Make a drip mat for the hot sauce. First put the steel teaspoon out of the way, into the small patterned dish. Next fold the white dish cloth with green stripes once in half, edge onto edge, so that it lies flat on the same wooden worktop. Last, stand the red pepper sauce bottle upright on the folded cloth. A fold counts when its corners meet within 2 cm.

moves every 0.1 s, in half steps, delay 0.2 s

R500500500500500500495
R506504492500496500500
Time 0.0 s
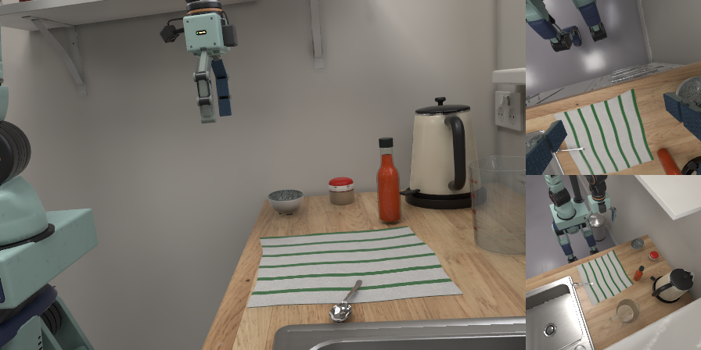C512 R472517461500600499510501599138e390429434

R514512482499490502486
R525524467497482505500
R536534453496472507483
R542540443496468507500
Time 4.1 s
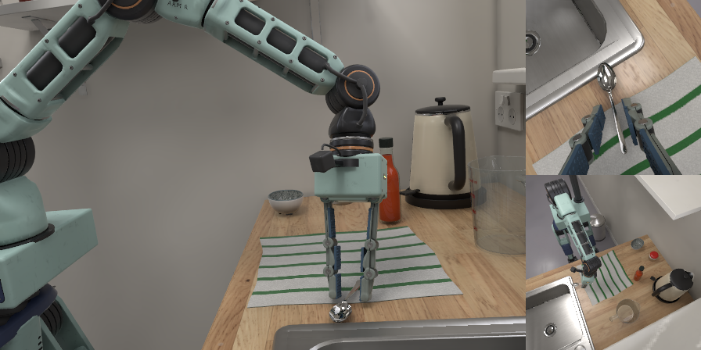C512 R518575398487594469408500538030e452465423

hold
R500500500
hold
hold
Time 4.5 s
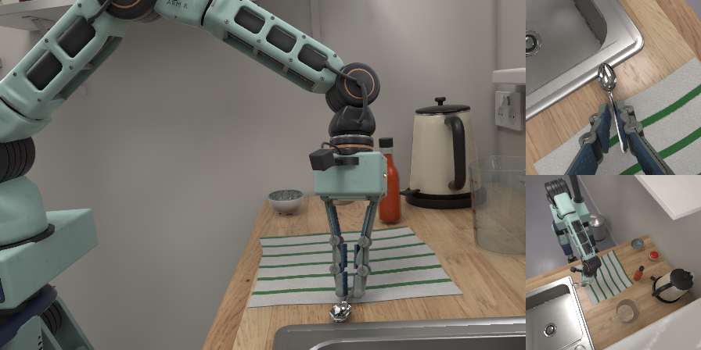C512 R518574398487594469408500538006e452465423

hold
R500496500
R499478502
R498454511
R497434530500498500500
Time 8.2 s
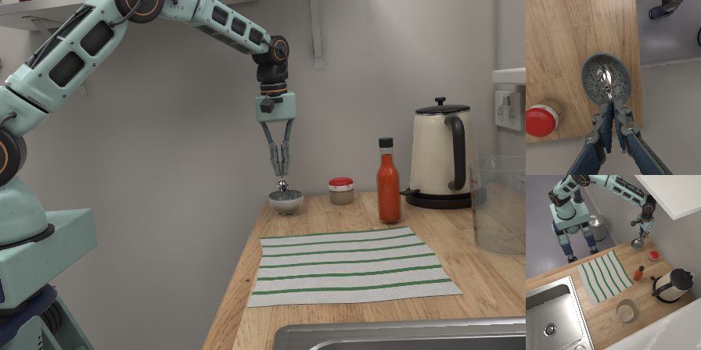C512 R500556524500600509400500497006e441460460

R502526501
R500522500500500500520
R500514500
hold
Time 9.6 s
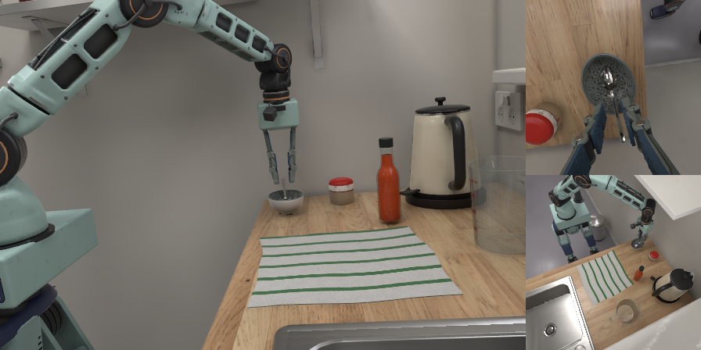C512 R500555519500600508400500497026e441458458

R481512400494506499497
R481524393494506499500
R481524393494506501500
R480524398494504501500
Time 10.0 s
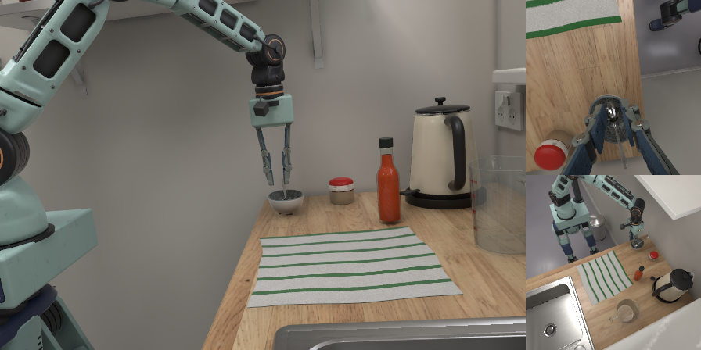C512 R496557498501600504400501501023e434449447

R481522402494504501500
R484516424494504501500
R490512449
R496506474
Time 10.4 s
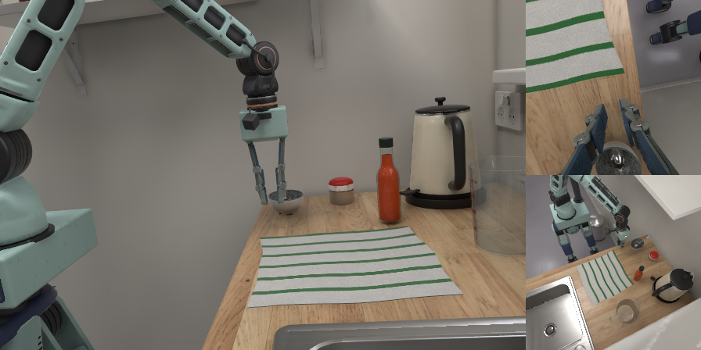C512 R492561480500600501400500504023e430444440

hold
R500500500498500500500
hold
R500504500
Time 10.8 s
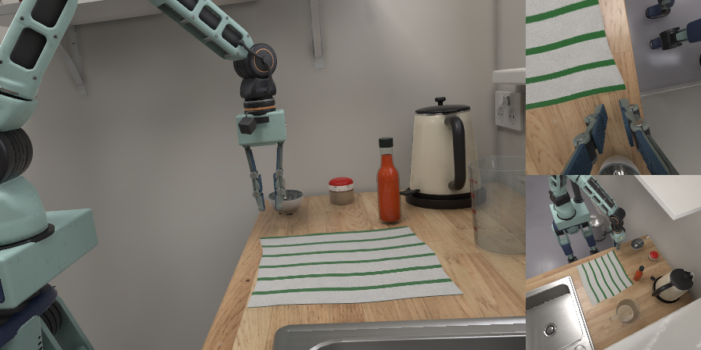C512 R492562477500600500400500504023e429444439

R500514492
R500528484
R501540477
R500544475
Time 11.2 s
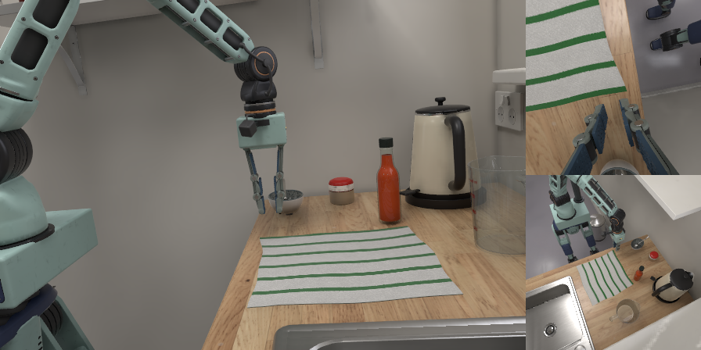C512 R492565475500600500400500504023e430445438

R500538482
R502528491
R500526498
R500524498500500500492
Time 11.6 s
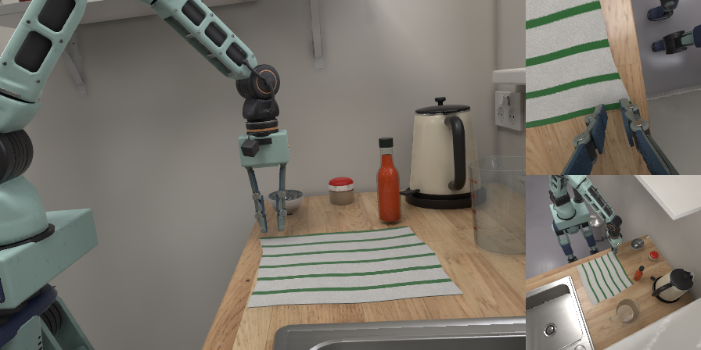C512 R492574471500600500400500504023e434447438

R502512500
R506502499500500500486
R506502501
R506500501500500500495
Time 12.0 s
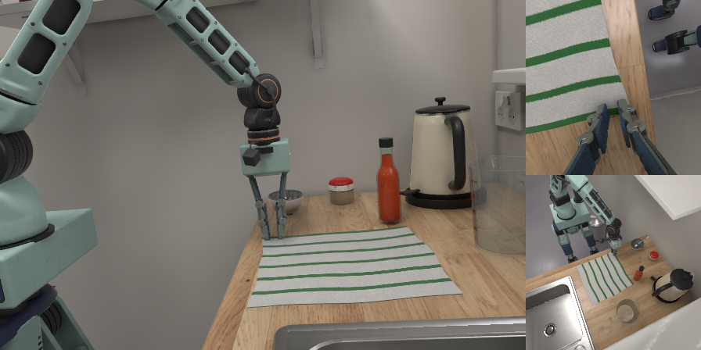C512 R493576471500600500400500504008e436448438

R506500501
R508500500
hold
hold
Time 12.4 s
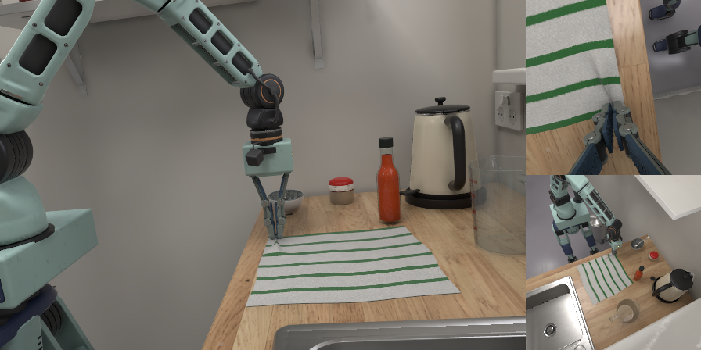C512 R494576471500600500400500504002e436449438

hold
R500496498
R496482491504500499500
R492462481508500498500
R490442465514500499500
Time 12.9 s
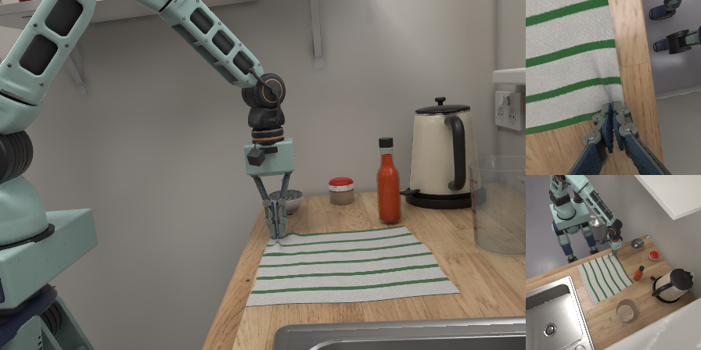C512 R494576471500600500400500504002e435448437

R489434451518500500500
R494438431523498501500
R496450419523496501500
R498458412525494502500
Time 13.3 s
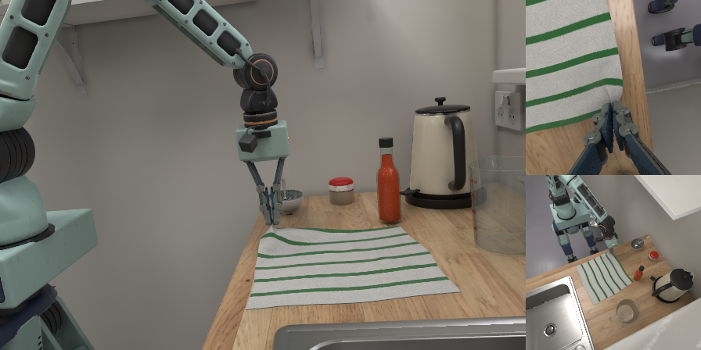C512 R491563462501599512400501504002e425441425

R500462410525494502500
R501474405525494500500
R500492403525492500500
R499516406525488502500
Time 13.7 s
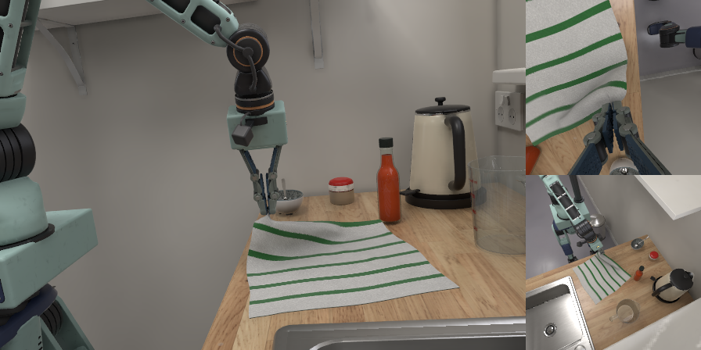C512 R491554443500596530400500500002e418439412

R499534408525486502500
R499542414521486503500
R499538424517486502500e531550437
R501532442513488501500
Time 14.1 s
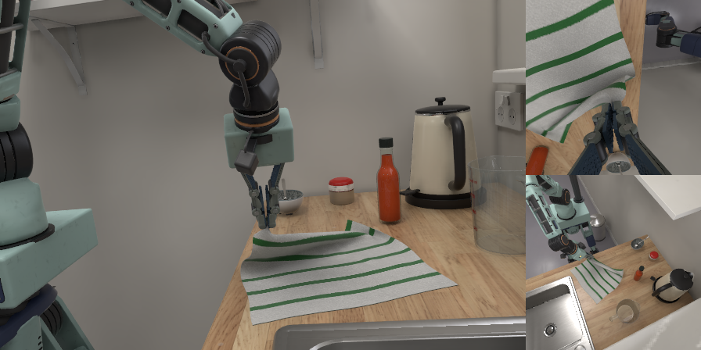C512 R490558423496588547400500491002e422448394

R501524459508492500500
R499514480
R499504494
hold
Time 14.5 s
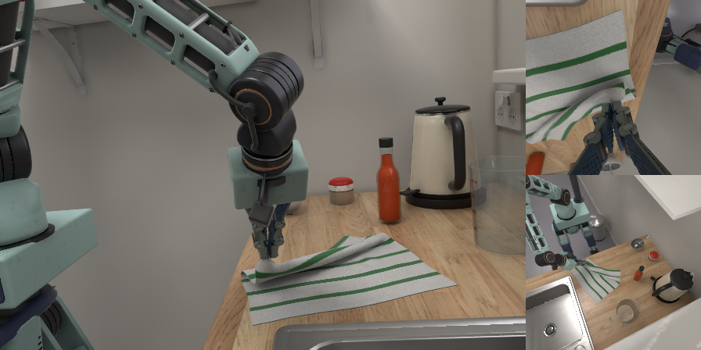C512 R490565411491583554401500484002e426455386

hold
hold
R500500500
R499502496
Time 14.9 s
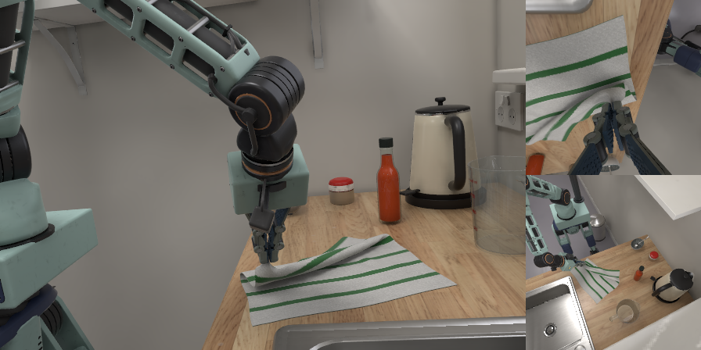C512 R490565411491584554401500484002e426455386

R497508478502496501500
R495518460504494501500
R495526452504494501500
R494528454504496501500
R496530464502498500500
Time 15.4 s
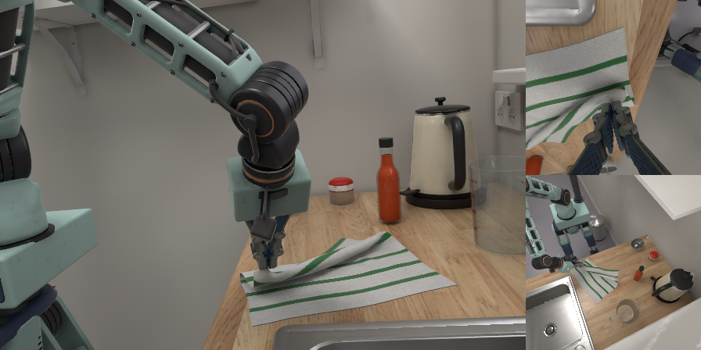C512 R489567405489583555402500481002e428459382

R497530476500498500533
R497520488
hold
hold
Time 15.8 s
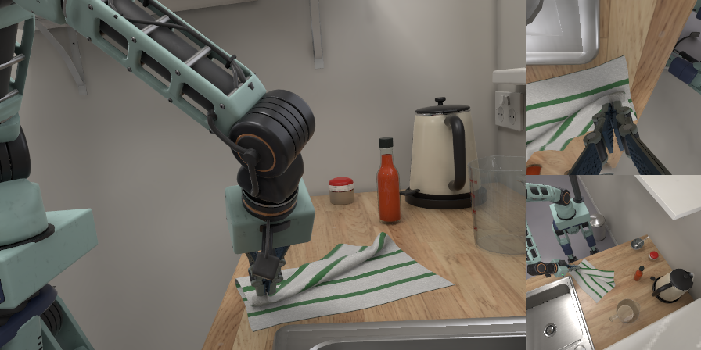C512 R488574399487582556402500479004e429464378

hold
hold
hold
hold
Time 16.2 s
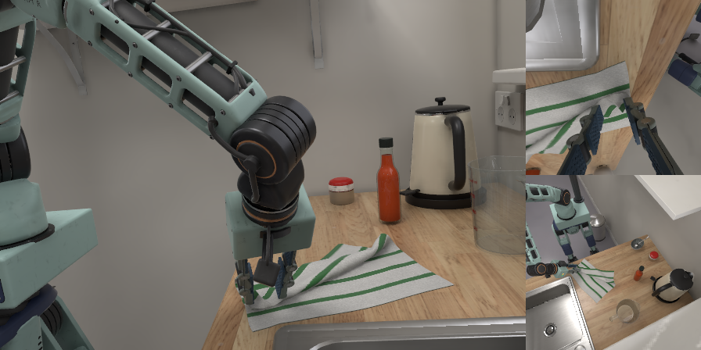C512 R488574398488582556402500479035e429464378

R505480487
R508458473500500498500
R511446477495496495500
R515446492488492493497
R517466521481488488500
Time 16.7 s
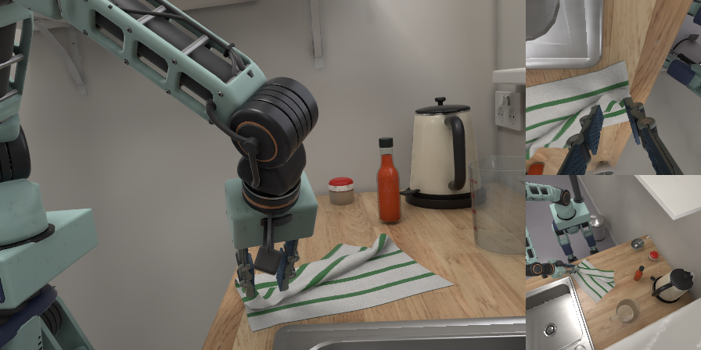C512 R489566394489583555402501478035e427461379

R514488544476484483500
R513500557473482482500
R514502562471482480500
R517502564471482480500
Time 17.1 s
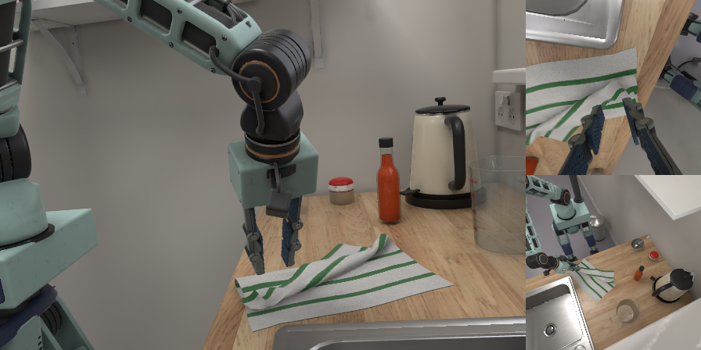C512 R493562402493592539406507466032e424452390

R514500562473482482497
R514500562473482482500
R514502562473482480500
R514502562473482480500
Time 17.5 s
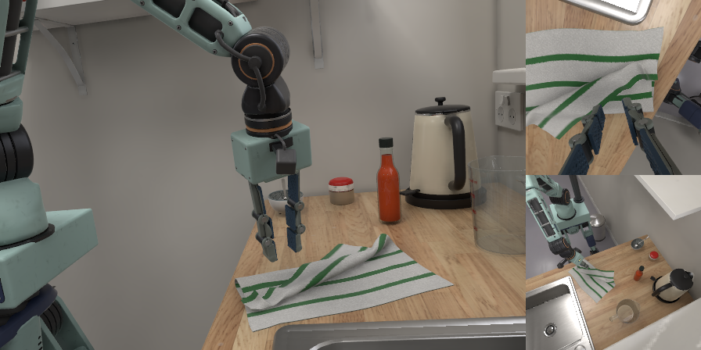C512 R496562416503598518413511452029e422444404

R514502562471484480500
R514502562471484480500
R515500564473482480496
R514500562473482482500
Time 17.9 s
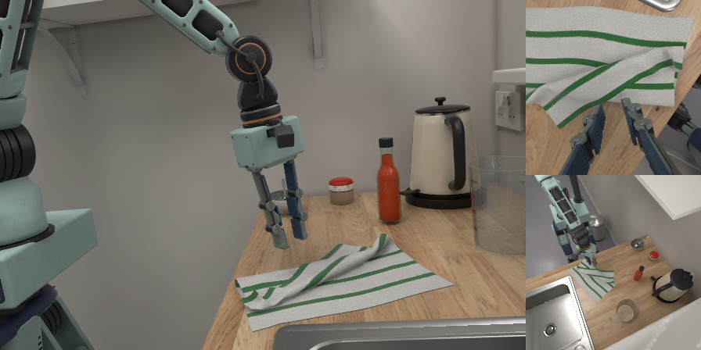C512 R500563431518598495423511437029e421439419

R514502562471482482500
R514502562471482482500
R514500562473482480500
R514500558475482481500
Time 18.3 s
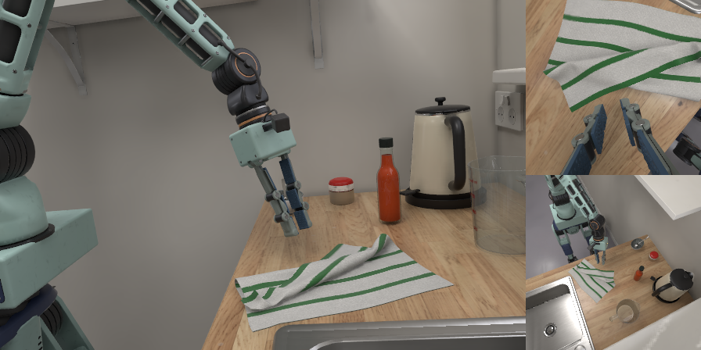C512 R504563443531593480433507426025e421439433

R513502557476484483500
R509502541480488486497
R506500527488492491500
R503500512
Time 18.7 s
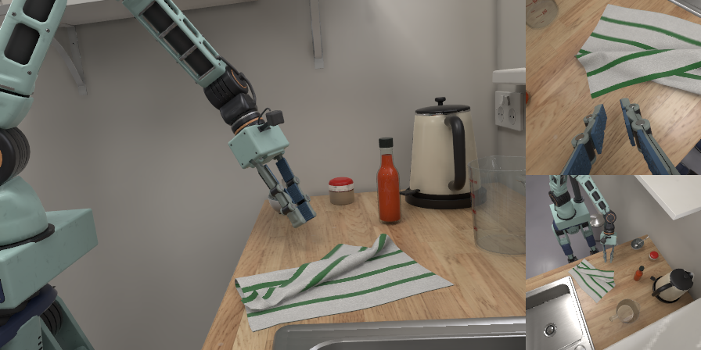C512 R507563455546583468443501418022e423441446

hold
R500500500500500500500
hold
hold
hold
